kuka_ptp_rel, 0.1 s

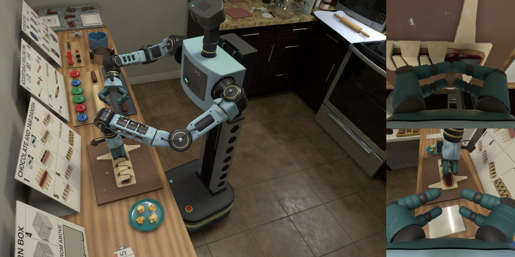R joints 14 53 -13 122 94 -61 53, 459 -129 166, 31 81 -50, 93 -36 0, 29, tips 19 -23 109, 19 23 109, -19 23 109, -19 -23 109. L joints 61 7 -54 65 55 -111 125, 513 58 51, -18 3 -98, -18 -98 0, 0, tips 19 8 105, 19 -5 103, -19 -14 108, -19 13 108. Torso joints 712. Base. Camera 759 940 1076, -42 -59 -69, -86 51 8

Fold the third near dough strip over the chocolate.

R: GRIP(29.1)
